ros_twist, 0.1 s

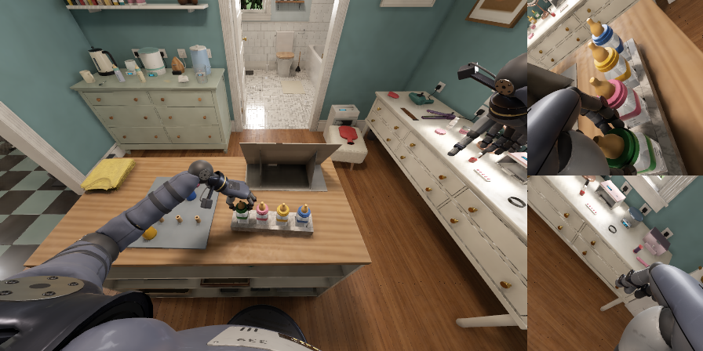R 603 -452 405, 0 -1 -100, 43 -90 0, 96, tips 15 -12 123, 21 106 124, 4 106 125, -13 107 122, -28 104 102. L 467 174 123, -1 0 -100, -33 94 0, 40, tips 16 -18 124, 24 -74 125, 6 -74 125, -9 -41 57, -21 -40 52. Base. Camera 127 17 705, 66 14 -74, 20 -98 0

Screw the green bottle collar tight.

right_twist: {linear: {x: 0.000, y: 0.000, z: 0.000}, angular: {x: 0.00, y: 0.00, z: 0.00}}
right_gripper: {position: 0.096}
right_thumb: {thumb_x: 0.000, thumb_y: 0.000, thumb_z: 0.000}
right_index: {index_x: 0.000, index_y: 0.000, index_z: 0.000}
right_middle: {middle_x: 0.000, middle_y: 0.000, middle_z: 0.000}
right_ring: {ring_x: 0.000, ring_y: 0.000, ring_z: 0.000}
right_little: {little_x: 0.000, little_y: 0.000, little_z: 0.000}
left_twist: {linear: {x: 0.003, y: 0.004, z: 0.000}, angular: {x: 0.00, y: -0.06, z: -1.84}}
left_gripper: {position: 0.026}
left_thumb: {thumb_x: 0.000, thumb_y: 0.000, thumb_z: 0.000}
left_index: {index_x: 0.000, index_y: 0.000, index_z: 0.000}
left_middle: {middle_x: 0.000, middle_y: 0.000, middle_z: 0.000}
left_ring: {ring_x: 0.000, ring_y: 0.000, ring_z: 0.000}
left_little: {little_x: 0.000, little_y: 0.000, little_z: 0.000}
cmd_vel: {linear: {x: 0.000, y: 0.000}, angular: {z: 0.00}}
